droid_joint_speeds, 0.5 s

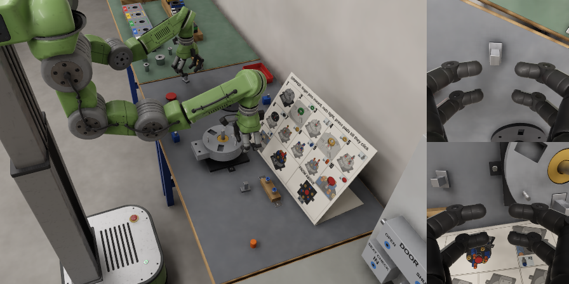R joints 5 3 55 51 126 141 35, 553 -238 107, 0 0 -100, 8 100 0, 23, tips 18 -19 131, 18 19 131, -18 19 130, -18 -19 130. L joints 15 3 43 60 130 135 -45, 527 311 54, 0 0 -100, 94 33 0, 33, tips 19 25 131, 18 -25 131, -18 -25 131, -18 25 131. Torso joints 789. Base. Camera 135 -1057 1012, 25 67 -70, 94 -35 -1

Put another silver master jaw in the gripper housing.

[0.38, 0.02, -0.21, 0.05, 0.19, -0.26, -0.10, 0.81, 0.000, 0.000, 0.000, 0.000, 0.000, 0.000, 0.000, 0.000, 0.000, 0.000, 0.000, 0.000, 0.00, 0.00, 0.00, 0.00, 0.00, 0.00, 0.00, 0.73, 0.000, 0.000, 0.000, 0.000, 0.000, 0.000, 0.000, 0.000, 0.000, 0.000, 0.000, 0.000, 0.000, 0.000, 0.000, 0.000]
